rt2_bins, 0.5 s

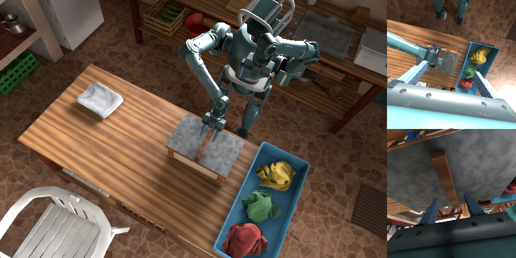R 558 3 248, 50 0 -86, 0 100 0, 60. L 405 98 610, 0 0 -100, 0 100 0, 110. Base. Camera 1222 193 1548, -45 -19 -88, -48 87 6

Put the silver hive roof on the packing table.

0 140 128 109 129 129 128 136 128 128 128 128 128 128 0 128 128 128
